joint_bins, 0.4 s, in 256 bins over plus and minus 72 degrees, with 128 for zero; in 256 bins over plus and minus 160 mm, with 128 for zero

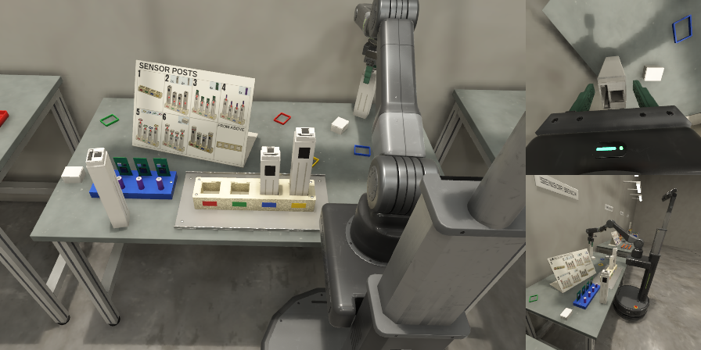R joints 3 72 31 0 76 -64, 788 -105 178, -1 0 -100, -87 49 1, 71. Torso joints 499. Base. Camera -469 282 926, 70 0 -72, 2 -100 2

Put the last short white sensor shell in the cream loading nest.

128 130 128 128 126 128 78 128 128 128 128
